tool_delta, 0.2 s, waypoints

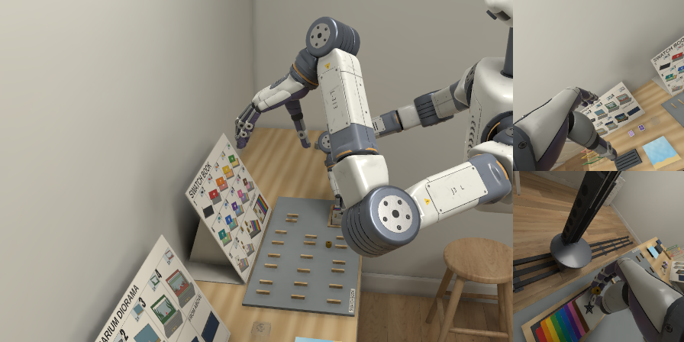R 264 966 1747, 0 100 0, 35 0 -94, 10, tips 15 33 124, 24 58 125, 7 59 125, -10 40 61, -21 40 55. L 26 467 1132, 0 100 0, 98 0 -19, 96, tips 15 12 123, 21 -106 124, 4 -106 125, -13 -107 122, -28 -104 102. Base. Camera 1015, -1 42 91, 100 2 0

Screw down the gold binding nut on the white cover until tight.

R502500500500499561490t502509497i499497499m499496498r500501497l500500498 L500501499500500500500 B500500500
